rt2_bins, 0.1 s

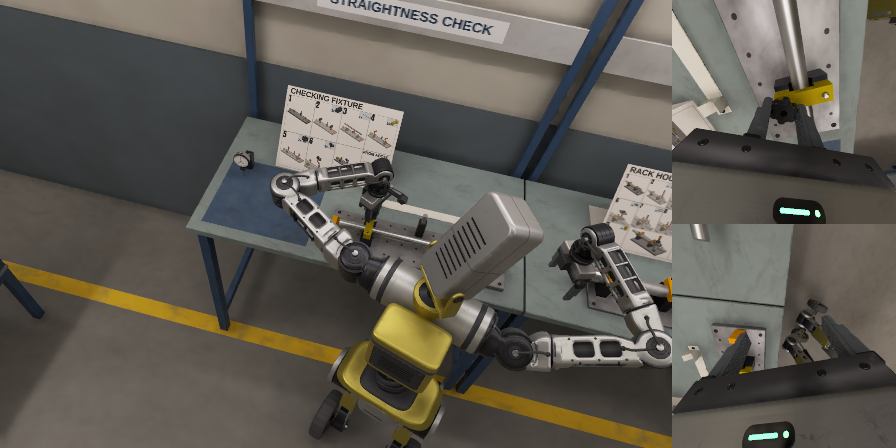R 370 -282 200, 0 0 -100, -80 -60 0, 100. L 343 304 105, 0 0 -100, -98 18 0, 32. Base. Camera -634 -30 1348, 56 26 -79, 52 -85 8

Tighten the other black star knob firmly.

0 128 128 128 128 128 128 24 128 128 128 128 128 91 197 128 128 128
